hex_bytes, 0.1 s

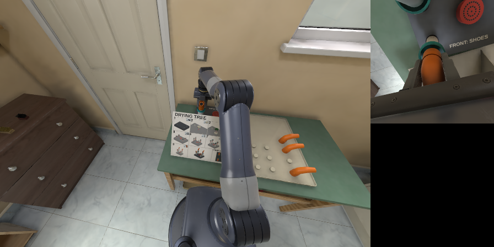R 111 565 620, 0 100 0, 98 0 -21, 37. Base. Head 10 51. Camera 769, 0 77 63, 100 0 0

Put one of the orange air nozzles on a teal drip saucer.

7F7804829800800800FFF800800800800800
